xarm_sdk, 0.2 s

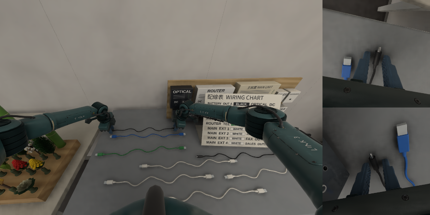R 607 -120 798, 20 19 -96, -98 6 -19, 23. L 608 299 797, 20 5 -98, 98 0 20, 24. Base. Camera 116 -4 1333, 80 -4 -60, -5 -100 0
right.set_servo_cartesian([607.2, -120.5, 797.6, -168.7, 11.7, -91.2])
right.set_gripper_position(181)
left.set_servo_cartesian([607.6, 298.8, 796.8, 168.2, -2.6, 90.3])
left.set_gripper_position(182)
base.move(0.0, 0.0, 0.0)

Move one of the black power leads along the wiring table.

right.set_servo_cartesian([608.0, -124.1, 800.1, -168.5, 19.7, -91.2])
right.set_gripper_position(182)
left.set_servo_cartesian([607.7, 298.7, 796.7, 168.3, -2.6, 90.3])
base.move(-0.2, -0.1, 0.0)
